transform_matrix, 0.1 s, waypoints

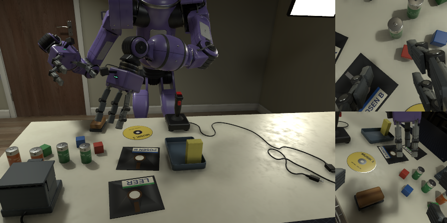R 439 -348 205, 67 60 -43, 71 -69 14, 128. L 670 -214 121, 30 -32 -90, -74 -68 0, 61. Camera 1379 -150 450, -91 15 -39, 15 99 3
right matrix: 0.216 0.706 0.674 0.439 0.403 -0.694 0.597 -0.348 0.889 0.143 -0.435 0.205; gripper: 0.128
left matrix: 0.607 -0.737 0.297 0.670 -0.663 -0.675 -0.322 -0.214 0.438 -0.002 -0.899 0.121; gripper: 0.061

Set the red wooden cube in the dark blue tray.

right matrix: 0.215 0.707 0.674 0.439 0.403 -0.693 0.598 -0.348 0.890 0.143 -0.434 0.205
left matrix: 0.501 -0.829 0.246 0.656 -0.745 -0.559 -0.366 -0.253 0.441 0.000 -0.898 0.101
